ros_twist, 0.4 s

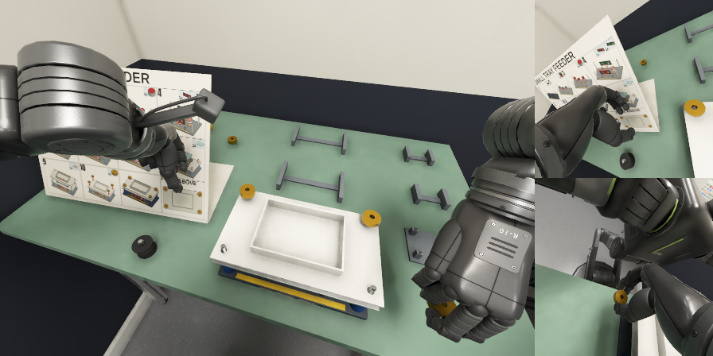R 261 -222 108, 0 0 -100, -86 50 0, 22, tips 15 27 124, 24 65 125, 7 64 126, -10 41 58, -21 40 53. L 454 166 140, 2 -1 -100, -97 -26 -2, 35, tips 15 -21 124, 24 -71 125, 6 -71 125, -10 -41 66, -22 -40 59. Base. Head 1 35. Camera 178 0 422, 69 1 -72, 1 -100 0

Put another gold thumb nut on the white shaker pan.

right_twist: {linear: {x: 0.045, y: 0.153, z: 0.043}, angular: {x: 0.00, y: 0.00, z: 0.00}}
right_gripper: {position: 0.007}
right_thumb: {thumb_x: 0.000, thumb_y: 0.003, thumb_z: -0.001}
right_index: {index_x: -0.001, index_y: -0.003, index_z: -0.001}
right_middle: {middle_x: 0.000, middle_y: 0.000, middle_z: 0.000}
right_ring: {ring_x: -0.001, ring_y: 0.002, ring_z: -0.002}
right_little: {little_x: -0.001, little_y: 0.002, little_z: -0.003}
left_twist: {linear: {x: 0.001, y: 0.001, z: -0.001}, angular: {x: 0.00, y: 0.00, z: 0.00}}
left_gripper: {position: 0.035}
left_thumb: {thumb_x: 0.000, thumb_y: 0.000, thumb_z: 0.000}
left_index: {index_x: 0.000, index_y: 0.000, index_z: 0.000}
left_middle: {middle_x: 0.000, middle_y: 0.000, middle_z: 0.000}
left_ring: {ring_x: 0.000, ring_y: 0.000, ring_z: 0.000}
left_little: {little_x: 0.000, little_y: 0.000, little_z: 0.000}
cmd_vel: {linear: {x: 0.000, y: 0.000}, angular: {z: 0.000}}
head: {pan: 0.00, tilt: 0.00}
